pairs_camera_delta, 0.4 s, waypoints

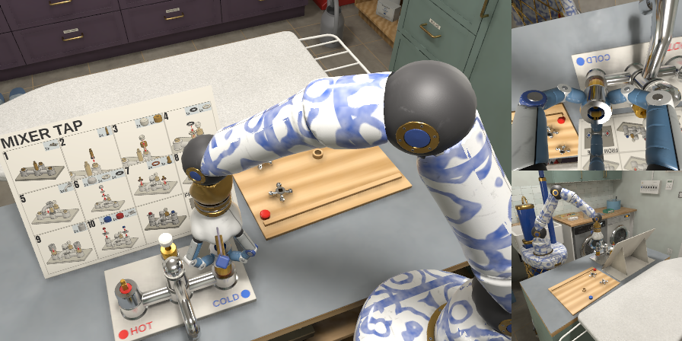R -65 155 883, 3 68 73, -94 -23 24, 35, tips 0 -26 132, 21 12 132, -22 13 133. Base. Camera 853, -3 -68 -73

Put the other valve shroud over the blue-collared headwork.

position x=+0 y=+6 z=+6 grip=-15 thumb thumb_x=+0 thumb_y=+10 thumb_z=-5 index index_x=-14 index_y=-7 index_z=-8 middle middle_x=+15 middle_y=-7 middle_z=-8
